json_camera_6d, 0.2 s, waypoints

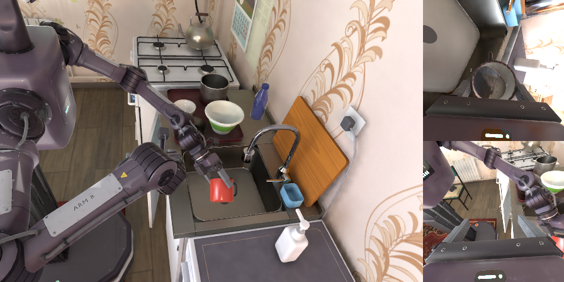R -178 41 794, -39 -18 90, 92 -7 38, 110. L 40 163 1001, 56 82 9, 48 -24 -84, 83. Camera 1707, 13 -71 -69
{"right": {"position": [-0.178, 0.041, 0.794], "rotation": [0.002, -0.981, -0.193, 0.920, -0.074, 0.385], "gripper": 0.110}, "left": {"position": [0.040, 0.163, 1.001], "rotation": [0.670, -0.517, 0.533, 0.483, -0.243, -0.841], "gripper": 0.083}}

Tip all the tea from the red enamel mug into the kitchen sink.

{"right": {"position": [-0.178, 0.041, 0.794], "rotation": [0.002, -0.981, -0.194, 0.920, -0.074, 0.384], "gripper": 0.110}, "left": {"position": [0.042, 0.163, 0.997], "rotation": [0.601, -0.465, 0.650, 0.536, -0.369, -0.759], "gripper": 0.073}}
